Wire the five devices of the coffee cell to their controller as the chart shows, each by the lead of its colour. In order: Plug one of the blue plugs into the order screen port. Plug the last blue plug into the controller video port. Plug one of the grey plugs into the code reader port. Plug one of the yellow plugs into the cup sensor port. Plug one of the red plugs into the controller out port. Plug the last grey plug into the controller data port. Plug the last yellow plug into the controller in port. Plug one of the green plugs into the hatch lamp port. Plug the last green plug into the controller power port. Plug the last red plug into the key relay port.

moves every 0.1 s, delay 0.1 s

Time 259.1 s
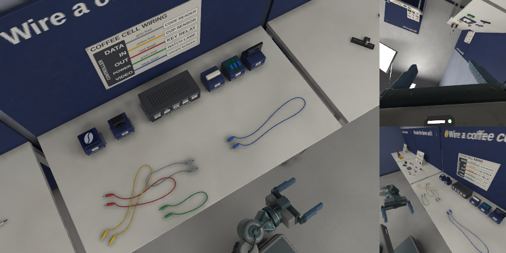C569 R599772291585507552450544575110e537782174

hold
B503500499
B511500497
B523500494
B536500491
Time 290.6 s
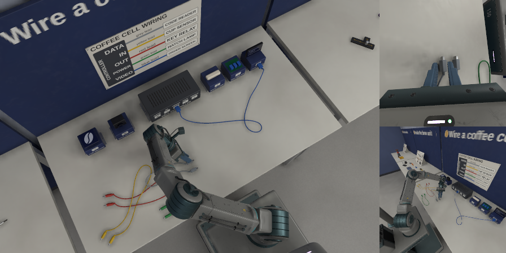C569 R500859342560577478538448423020e496772284

R500505500
hold
R501502498e498502497
R502502496
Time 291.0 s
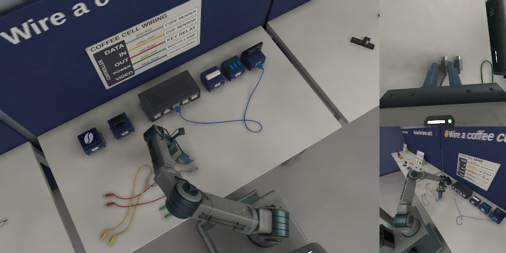C569 R500860342560577477538448423020e496773284

R503502494
R503503494
R502503496
R502503497
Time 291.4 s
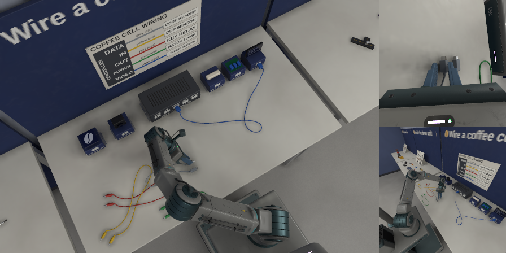C569 R501860340560577477538448423021e496772282

R501503498500500501496
hold
hold
hold
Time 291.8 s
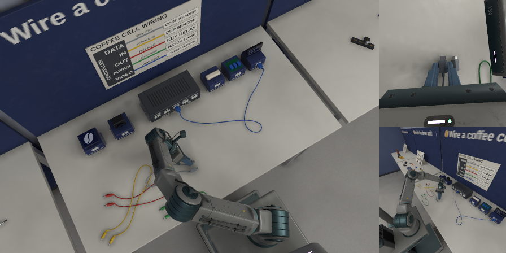C569 R501861339559577477538448423018e496772282

R500500500504500502500
R501500498510501505500
R501499497515500508500
R501498497517500508500
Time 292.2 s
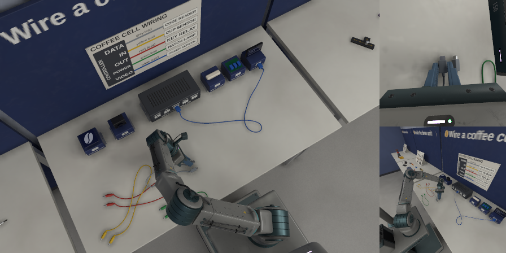C569 R502861339554583487540460418018e498767276

R501499497517500508500
R501500497517500509500
R501500498517500509500
R501500498517500508500
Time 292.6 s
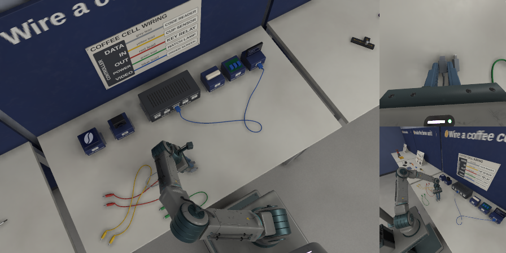C569 R502861338544590508544487411018e502761263

R501502498513500506500
R501505499
R500507501502500501500
R499507501
